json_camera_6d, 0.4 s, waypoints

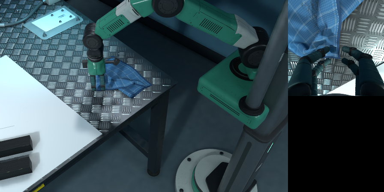R -190 -49 1361, -3 66 75, 13 75 -65, 31, tips 19 -23 147, 18 23 146, -18 23 147, -18 -23 147. Camera 1827, 2 -66 -75
{"arm": {"position": [-0.190, -0.049, 1.361], "rotation": [0.991, -0.075, 0.109, 0.128, 0.749, -0.650], "gripper": 0.031, "thumb": [0.019, -0.023, 0.147], "index": [0.018, 0.023, 0.146], "middle": [-0.018, 0.023, 0.147], "ring": [-0.018, -0.023, 0.147]}}

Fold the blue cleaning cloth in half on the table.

{"arm": {"position": [-0.190, -0.038, 1.374], "rotation": [0.991, -0.074, 0.109, 0.127, 0.750, -0.650], "gripper": 0.031, "thumb": [0.019, -0.024, 0.146], "index": [0.018, 0.023, 0.146], "middle": [-0.018, 0.024, 0.147], "ring": [-0.018, -0.024, 0.146]}}
